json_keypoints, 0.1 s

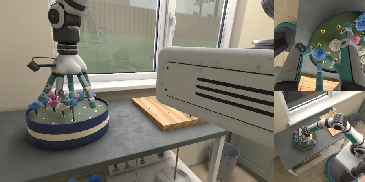R 543 228 165, 1 -1 -100, 64 -77 2, 39, tips 0 -27 146, 96 -31 143, 16 23 146, -16 22 146, -90 -29 145. Base. Camera 8 370 347, 76 -59 -28, -61 -79 3
{"arm": {"points": [541.1, 228.7, 285.0, 523.9, 250.3, 164.6, 561.5, 205.1, 165.5], "thumb": [0.0, -27.1, 145.6], "index": [95.7, -30.7, 142.8], "middle": [16.2, 22.5, 146.0], "ring": [-15.9, 22.3, 146.2], "little": [-89.5, -28.8, 145.1]}, "base": [0.0, 0.0, 0.000]}

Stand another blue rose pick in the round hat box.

{"arm": {"points": [540.8, 228.7, 279.9, 528.6, 244.6, 159.6, 556.6, 210.9, 160.3], "thumb": [0.0, -22.7, 143.9], "index": [99.8, -31.6, 140.1], "middle": [12.6, 18.4, 144.0], "ring": [-12.9, 19.9, 144.9], "little": [-89.5, -28.7, 145.1]}}
